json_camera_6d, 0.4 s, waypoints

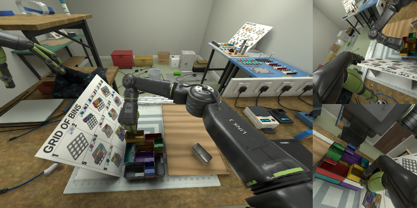R -100 125 486, 1 82 57, -8 57 -82, 0, tips 15 38 124, 16 53 126, 7 44 65, -10 42 57, -22 41 52. L -348 -82 306, 0 72 69, -69 50 -52, 96, tips 15 12 123, 21 -106 124, 4 -106 125, -13 -107 122, -28 -104 102. Base. Camera 542, 0 -72 -69
{"right": {"position": [-0.100, 0.125, 0.486], "rotation": [0.996, 0.039, -0.076, -0.085, 0.569, -0.818], "gripper": 0.000, "thumb": [0.015, 0.038, 0.124], "index": [0.016, 0.053, 0.126], "middle": [0.007, 0.044, 0.065], "ring": [-0.010, 0.042, 0.057], "little": [-0.022, 0.041, 0.052]}, "left": {"position": [-0.348, -0.082, 0.306], "rotation": [0.721, 0.480, -0.499, -0.693, 0.499, -0.521], "gripper": 0.096, "thumb": [0.015, 0.012, 0.123], "index": [0.021, -0.106, 0.124], "middle": [0.004, -0.106, 0.125], "ring": [-0.013, -0.107, 0.122], "little": [-0.028, -0.104, 0.102]}, "base": [0.000, 0.000, 0.000]}

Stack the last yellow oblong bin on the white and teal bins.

{"right": {"position": [-0.100, 0.113, 0.476], "rotation": [0.996, 0.039, -0.076, -0.085, 0.569, -0.818], "gripper": 0.003, "thumb": [0.015, 0.032, 0.124], "index": [0.015, 0.061, 0.125], "middle": [0.007, 0.042, 0.070], "ring": [-0.010, 0.040, 0.061], "little": [-0.021, 0.039, 0.056]}, "left": {"position": [-0.348, -0.082, 0.306], "rotation": [0.721, 0.480, -0.500, -0.693, 0.499, -0.521], "gripper": 0.096, "thumb": [0.015, 0.012, 0.123], "index": [0.021, -0.106, 0.124], "middle": [0.004, -0.106, 0.125], "ring": [-0.013, -0.107, 0.122], "little": [-0.028, -0.104, 0.102]}, "base": [0.000, 0.000, 0.000]}
